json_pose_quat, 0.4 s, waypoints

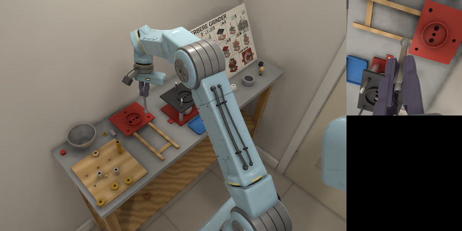R 625 -94 1018, -13 23 -97, 88 48 0, 7. Base. Camera 19 331 1705, 49 -46 -74, -69 -73 0
{"arm": {"position": [0.625, -0.094, 1.018], "rotation": [0.112, -0.505, -0.853, -0.065], "gripper": 0.007}, "base": [0.000, 0.000, 0.000]}

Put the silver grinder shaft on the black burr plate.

{"arm": {"position": [0.603, -0.235, 1.034], "rotation": [0.113, -0.501, -0.855, -0.065], "gripper": 0.000}}
